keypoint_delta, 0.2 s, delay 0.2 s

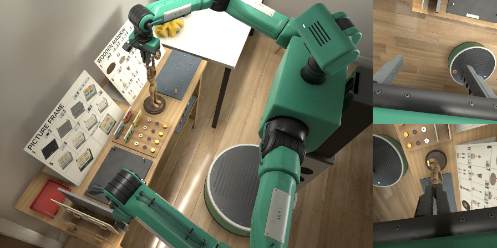R -127 887 811, 0 100 -1, -91 0 42, 7. L -123 886 212, 0 100 0, 36 0 93, 110. Base. Camera 1252, 3 86 50, 100 -4 0

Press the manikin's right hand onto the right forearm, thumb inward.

R501507499493499504506499498 L500500500500500500500500500 B500500500
